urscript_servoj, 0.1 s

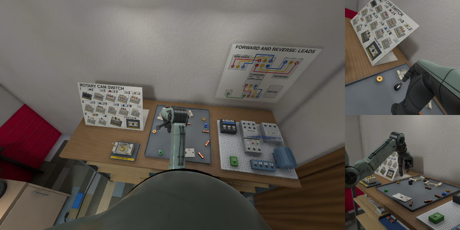R joints -9 9 113 14 -88 -19, 576 152 98, -1 1 -100, 84 54 0, 47, tips 20 11 148, 20 101 149, 7 53 90, -14 48 80. Torso joints 725. Base. Camera 103 16 833, 60 13 -79, 21 -98 0
servoj([-0.1653, 0.1543, 1.9752, 0.2470, -1.5280, -0.3344])
rq_move(151)
set_thumb([0.020, 0.011, 0.148])
set_index([0.020, 0.101, 0.149])
set_middle([0.007, 0.053, 0.090])
set_ring([-0.014, 0.048, 0.080])
set_torso([0.725])
set_base([0.000, 0.000, 0.0000])

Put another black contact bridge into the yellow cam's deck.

servoj([-0.1103, 0.1688, 1.9151, 0.2023, -1.4714, -0.2926])
rq_move(176)
set_thumb([0.021, 0.021, 0.132])
set_index([0.020, 0.094, 0.138])
set_middle([0.007, 0.052, 0.089])
